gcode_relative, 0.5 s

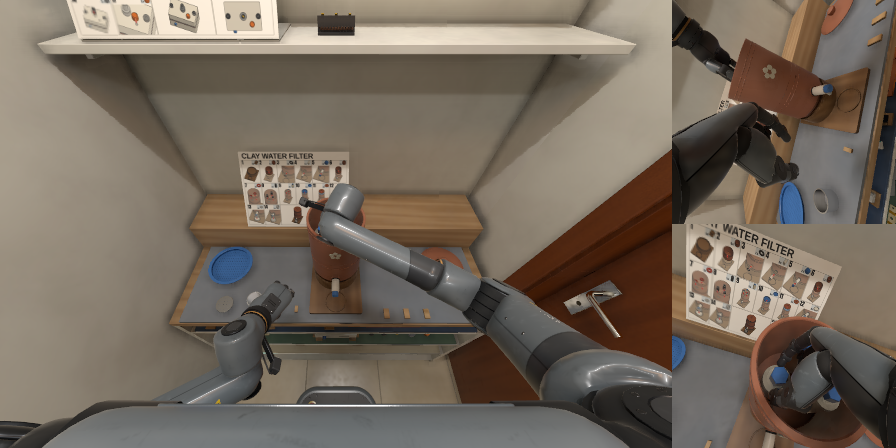R 567 38 329, -11 31 -95, 97 -16 -16, 21, tips 17 19 123, 26 70 125, 6 44 75, -13 40 66. L 365 165 253, 34 30 -89, -81 58 -12, 20, tips 17 -21 124, 26 -72 125, 6 -44 74, -13 -40 66. Base. Head 0 50. Camera 127 0 875, 64 0 -77, 0 -100 0

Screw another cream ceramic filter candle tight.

T1 G91 G1 X1.4 Y1.6 Z0.0 A-0.3 B0.0 C19.1 S17.0
T1 M100 (thumb) 0.0 1.5 0.0
T2 G91 G1 X0.0 Y0.0 Z0.0 A0.0 B0.0 C0.0 S20.3
